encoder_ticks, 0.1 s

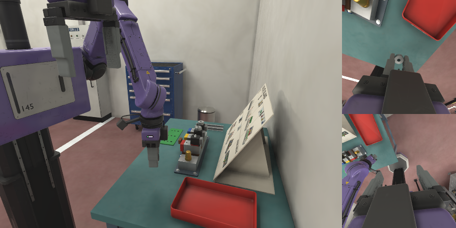R joints 145 23 60 83 99 117 -171, 478 -105 424, 0 0 -100, 0 -100 0, 94. L joints 142 -10 19 107 3 -40 62, 459 98 105, 0 1 -100, 43 -90 -1, 25. Torso joints 798. Base. Camera 773 -366 468, -44 82 -35, 88 47 -2
3694,2315,2734,2988,3174,3380,100,94,3668,1939,2260,3267,2082,1588,2758,25,798,0,0,2048

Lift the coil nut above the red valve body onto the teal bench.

3694,2315,2735,2989,3174,3380,100,94,3601,1932,2272,3248,2006,1637,2649,19,798,0,0,2048
